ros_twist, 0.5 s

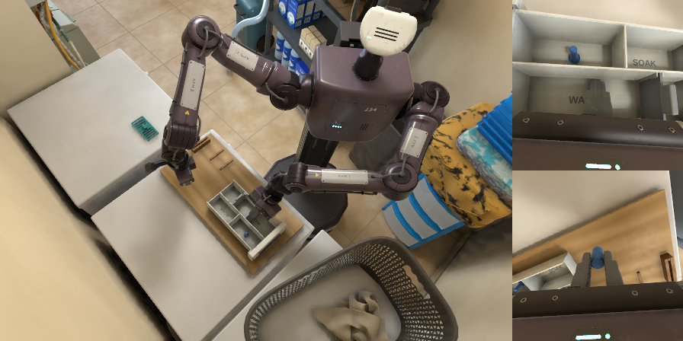R 313 -539 145, 0 0 -100, -88 -48 0, 18. L 399 -308 41, 35 -49 -80, -71 -69 11, 0. Base. Camera 755 -295 1149, -44 0 -90, -7 100 3

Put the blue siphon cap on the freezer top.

right_twist: {linear: {x: -0.112, y: -0.183, z: -0.026}, angular: {x: -0.01, y: -0.01, z: -0.23}}
right_gripper: {position: 0.000}
left_twist: {linear: {x: 0.000, y: 0.000, z: 0.000}, angular: {x: 0.00, y: 0.00, z: 0.00}}
left_gripper: {position: 0.000}
cmd_vel: {linear: {x: 0.000, y: 0.000}, angular: {z: 0.000}}
